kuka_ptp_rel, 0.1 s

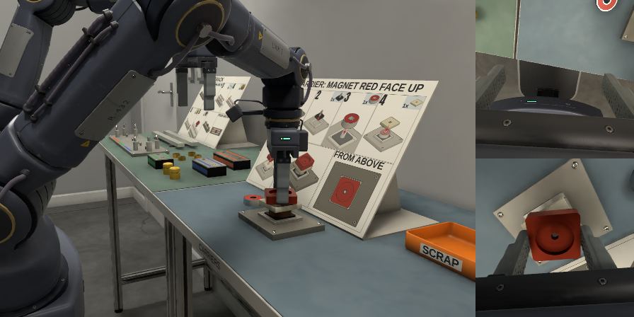R joints 25 35 43 87 -44 78 -118, 503 -230 63, 0 -1 -100, 55 84 -1, 56. L joints -41 33 -4 68 -14 92 38, 446 -5 214, 0 0 -100, 0 -100 0, 110. Torso joints 431. Camera 36 -797 275, 54 82 -20, 84 -55 1

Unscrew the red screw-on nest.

R: PTP_REL {A1 0.79, A2 0.45, A3 1.33, A4 -0.03, A5 -0.61, A6 0.45, A7 -8.14}
R: GRIP(45.7)
